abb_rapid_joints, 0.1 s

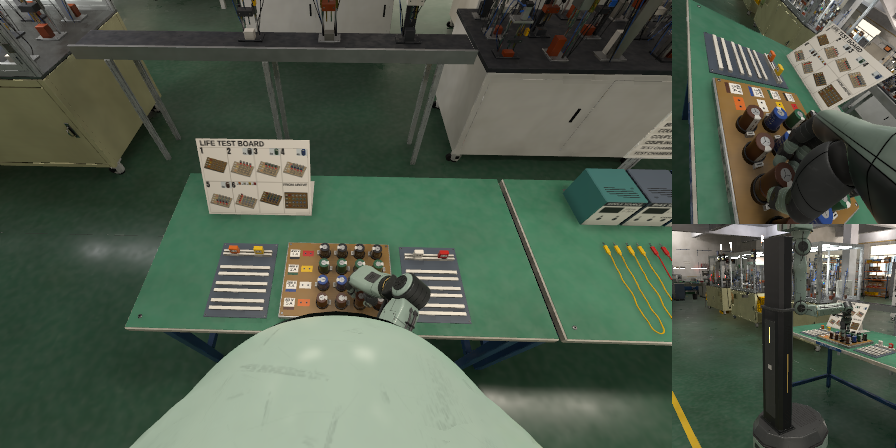R joints 31 -6 102 35 -86 -73, 448 -80 87, 0 0 -100, 74 67 -1, 25, tips 20 34 148, 31 78 150, 8 78 149, -14 52 68. Torso joints 809. Base. Head 0 55. Camera 102 0 978, 57 0 -82, 0 -100 0
MoveAbsJ [31.1,-5.7,102.4,35.0,-85.7,-72.8], vmax, fine, tool0;
g_MoveTo 25.5;
Set_thumb [20.2,33.7,148.0];
Set_index [31.4,78.3,149.8];
Set_middle [8.5,78.2,149.2];
Set_ring [-13.5,52.1,67.6];
Set_torso [809.1];
Set_base [0.0,0.0,0.0];
Set_head [0.0,55.0];

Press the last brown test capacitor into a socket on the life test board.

MoveAbsJ [31.1,-5.8,102.4,35.0,-85.6,-72.8], vmax, fine, tool0;
g_MoveTo 10.7;
Set_thumb [23.6,61.5,138.2];
Set_index [28.4,62.2,144.9];
Set_middle [7.7,63.8,143.4];
Set_ring [-13.5,52.2,67.6];
